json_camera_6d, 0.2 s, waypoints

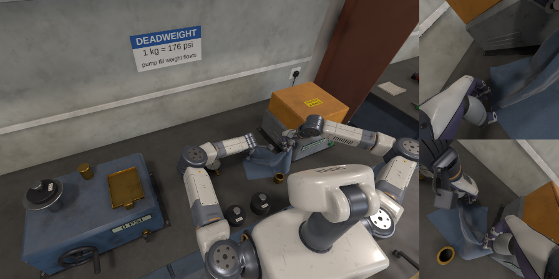R 382 48 1106, 6 80 60, -41 -52 75, 0, tips 17 42 126, 22 52 126, 8 51 127, -12 47 122, -28 49 109. L 211 85 1212, -2 72 69, -24 67 -70, 33, tips 15 -23 125, 21 -71 126, 4 -70 126, -13 -71 122, -27 -73 109. Base. Camera 1854, 1 -70 -72
{"right": {"position": [0.382, 0.048, 1.106], "rotation": [-0.909, 0.293, -0.297, -0.412, -0.524, 0.746], "gripper": 0.000, "thumb": [0.017, 0.042, 0.126], "index": [0.022, 0.052, 0.126], "middle": [0.008, 0.051, 0.127], "ring": [-0.012, 0.047, 0.122], "little": [-0.028, 0.049, 0.109]}, "left": {"position": [0.211, 0.085, 1.212], "rotation": [0.972, 0.179, -0.154, -0.236, 0.672, -0.702], "gripper": 0.033, "thumb": [0.015, -0.023, 0.125], "index": [0.021, -0.071, 0.126], "middle": [0.004, -0.070, 0.126], "ring": [-0.013, -0.071, 0.122], "little": [-0.027, -0.073, 0.109]}, "base": [0.000, 0.000, 0.000]}

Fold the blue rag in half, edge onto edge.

{"right": {"position": [0.382, 0.048, 1.105], "rotation": [-0.909, 0.293, -0.298, -0.413, -0.524, 0.745], "gripper": 0.000, "thumb": [0.021, 0.085, 0.102], "index": [0.018, 0.026, 0.114], "middle": [0.005, 0.038, 0.119], "ring": [-0.012, 0.048, 0.122], "little": [-0.028, 0.049, 0.109]}, "left": {"position": [0.214, 0.099, 1.236], "rotation": [0.967, 0.190, -0.168, -0.253, 0.677, -0.691], "gripper": 0.032, "thumb": [0.015, -0.023, 0.125], "index": [0.021, -0.070, 0.126], "middle": [0.004, -0.070, 0.126], "ring": [-0.013, -0.071, 0.122], "little": [-0.027, -0.073, 0.109]}, "base": [0.000, 0.000, 0.000]}
